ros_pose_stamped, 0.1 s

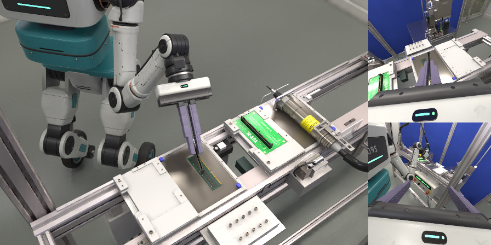R 361 -98 209, 10 93 -34, 99 -7 10, 128. L 437 522 73, 73 37 -57, 46 -89 1, 7. Camera 935 591 747, -64 -13 -75, -21 98 1
right_pose: {position: {x: 0.3606, y: -0.0982, z: 0.2089}, orientation: {x: -0.579, y: -0.579, z: -0.447, w: 0.360}}
right_gripper: {position: 0.1280}
left_pose: {position: {x: 0.4368, y: 0.5220, z: 0.0733}, orientation: {x: -0.861, y: -0.209, z: -0.451, w: 0.106}}
left_gripper: {position: 0.0070}

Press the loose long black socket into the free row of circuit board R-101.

right_pose: {position: {x: 0.3605, y: -0.0980, z: 0.2091}, orientation: {x: -0.579, y: -0.580, z: -0.447, w: 0.360}}
left_pose: {position: {x: 0.4034, y: 0.5611, z: 0.0744}, orientation: {x: -0.854, y: -0.243, z: -0.442, w: 0.124}}
left_gripper: {position: 0.0004}
